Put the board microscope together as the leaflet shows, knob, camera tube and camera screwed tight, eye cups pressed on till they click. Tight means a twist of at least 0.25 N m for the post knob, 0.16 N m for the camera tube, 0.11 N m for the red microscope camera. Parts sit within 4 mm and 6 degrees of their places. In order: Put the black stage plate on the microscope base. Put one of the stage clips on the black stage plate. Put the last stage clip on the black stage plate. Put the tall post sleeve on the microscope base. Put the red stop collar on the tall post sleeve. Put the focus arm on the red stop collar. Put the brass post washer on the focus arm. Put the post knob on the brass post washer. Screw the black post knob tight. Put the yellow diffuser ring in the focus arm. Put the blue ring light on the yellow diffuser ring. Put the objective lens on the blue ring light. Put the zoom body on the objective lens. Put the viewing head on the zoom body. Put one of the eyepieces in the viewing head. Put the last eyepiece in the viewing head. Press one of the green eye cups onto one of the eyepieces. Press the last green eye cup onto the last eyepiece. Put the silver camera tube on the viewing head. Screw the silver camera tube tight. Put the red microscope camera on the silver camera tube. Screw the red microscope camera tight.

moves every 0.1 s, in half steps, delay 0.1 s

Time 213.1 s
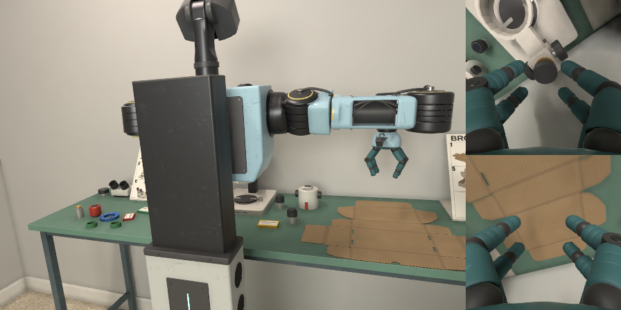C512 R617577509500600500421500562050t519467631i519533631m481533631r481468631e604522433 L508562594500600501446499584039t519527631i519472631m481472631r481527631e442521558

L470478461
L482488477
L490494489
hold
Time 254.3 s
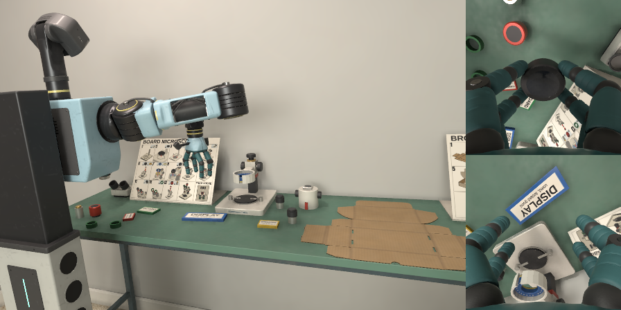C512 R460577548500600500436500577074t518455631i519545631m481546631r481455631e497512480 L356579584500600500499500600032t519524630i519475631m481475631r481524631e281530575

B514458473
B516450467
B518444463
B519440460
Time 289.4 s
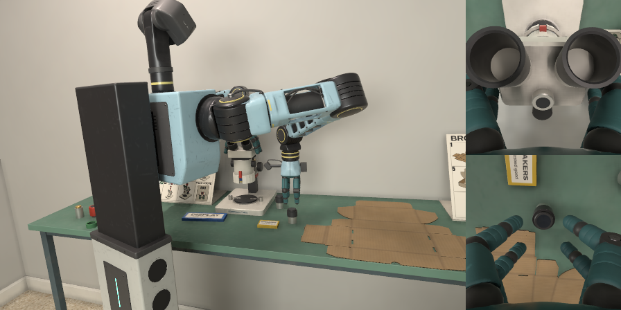C512 R542598521500600500524500597044t519470631i519530631m481530631r481470631e566512455 L503564574499600500406499533112t518566631i519434631m481434632r481566631e428519585

L499452498
L497424497e509464495
L499408498e509452492
L497410497e510442490
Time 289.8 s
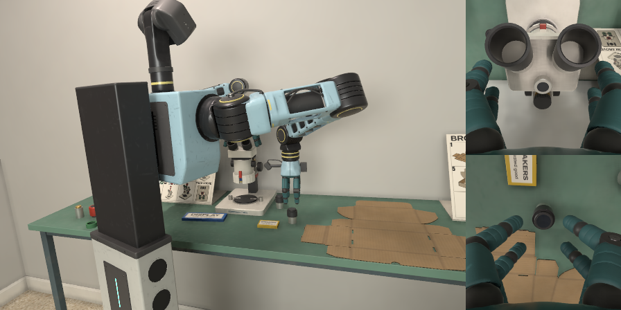C512 R542598521500600500524500597044t519470631i519530631m481530631r481470631e566512455 L503555574499600500406499533112t518566631i519434631m481434632r481566631e428516584

L497426497e507446489
L497452497
hold
hold
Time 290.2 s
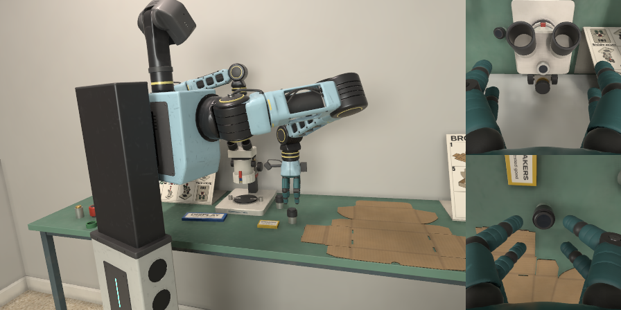C512 R542598521500600500524500597044t519470631i519530631m481530631r481470631e566512455 L503543574499600500406499533112t518566631i519434631m481434632r481566631e429506583

hold
L491478502e495480497
L482458507e486464496
L455460521e460470504
L428478532
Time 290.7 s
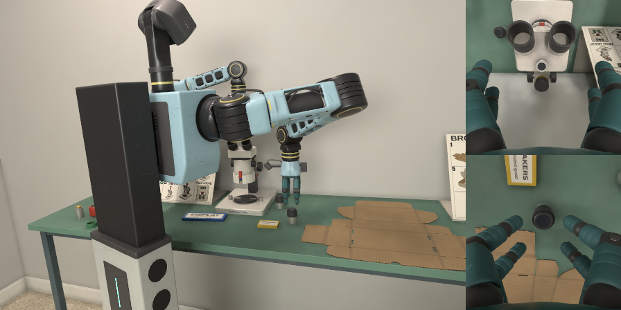C512 R542598521500600500524500597044t519470631i519530631m481530631r481470631e566512455 L502539575499600500406499533112t518566631i519434631m481434632r481566631e428503582

L403500545
L391510552
L385516555
L386518553500500500500
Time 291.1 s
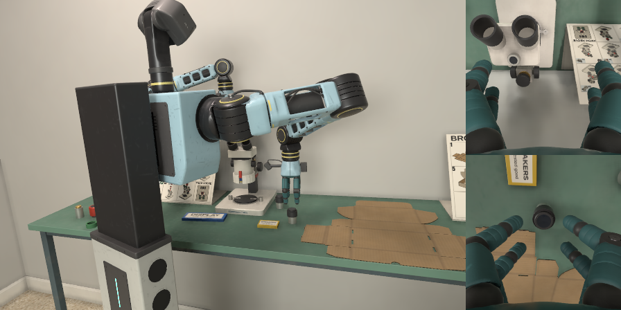C512 R542598521500600500524500597044t519470631i519530631m481530631r481470631e566512455 L487538582500600501406500533112t518566631i519434631m481434632r481566631e414503586

L388518552e393524499
L391518550498500501500e400520491
L409514540
L431510530
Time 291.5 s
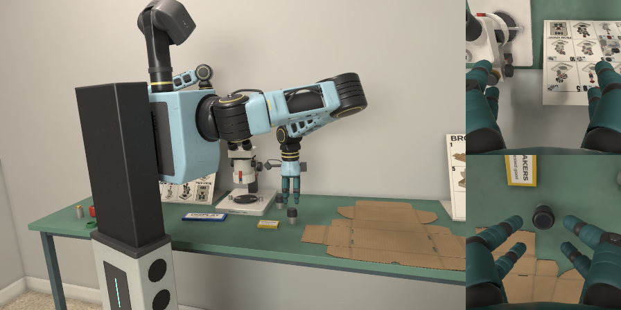C512 R542598521500600500524500597044t519470631i519530631m481530631r481470631e566512455 L468541591501600500406501533112t518566631i519434631m481434632r481566631e394508586

L461506516
hold
L496500501
hold
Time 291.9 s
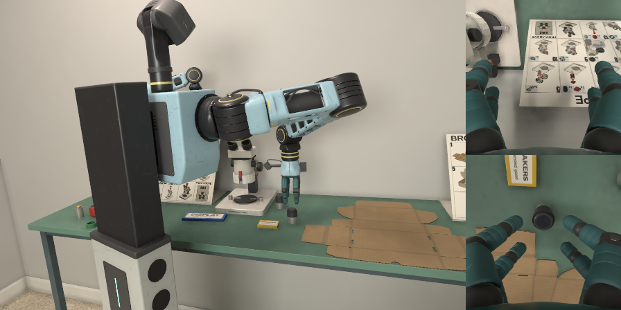C512 R542598521500600500524500597044t519470631i519530631m481530631r481470631e566512455 L459542595501600500406501534112t518566631i519434631m481434632r481566631e386510584

hold
R499518498
R497538500
R497554500498500501500
